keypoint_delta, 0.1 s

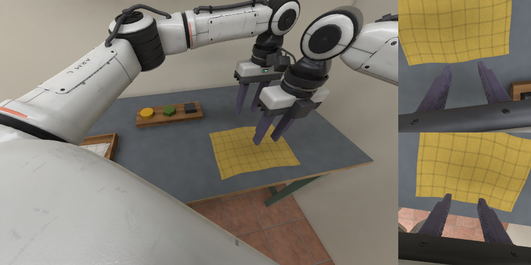R 201 318 247, 0 100 0, 98 0 22, 50. L 171 319 380, 0 100 0, -98 0 -22, 50. Base. Camera 446, 0 76 65, 100 0 0

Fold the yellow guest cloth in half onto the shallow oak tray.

R500500500504500501495500499 L499500501500500500500500500 B500500483
